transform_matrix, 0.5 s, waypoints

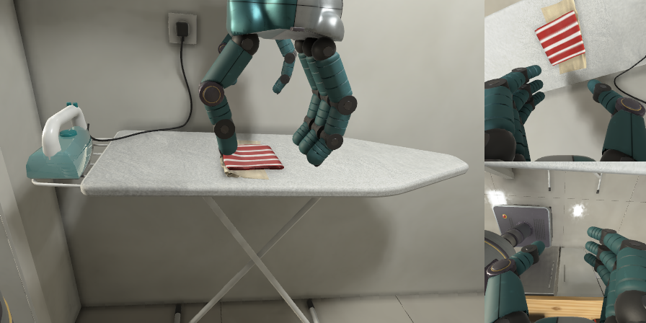R 493 243 1086, 1 0 -100, 100 5 1, 99, tips 0 -65 232, 37 63 235, 0 62 235, -37 63 234. L 535 699 1090, 0 -1 -100, -95 31 0, 109, tips 0 70 232, 37 -67 235, 0 -67 234, -37 -67 235. Camera 392 -201 1262, 12 89 -43, 99 -10 7
right matrix: -0.048 0.999 0.005 0.493 0.999 0.048 -0.001 0.243 -0.002 0.005 -1.000 1.086; gripper: 0.099; thumb: 0.000 -0.065 0.232; index: 0.037 0.063 0.235; middle: 0.000 0.062 0.235; ring: -0.037 0.063 0.234
left matrix: -0.306 -0.952 -0.003 0.535 -0.952 0.306 -0.007 0.699 0.007 0.000 -1.000 1.090; gripper: 0.109; thumb: 0.000 0.070 0.232; index: 0.037 -0.067 0.235; middle: 0.000 -0.067 0.234; ring: -0.037 -0.067 0.235

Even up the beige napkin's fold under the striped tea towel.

done
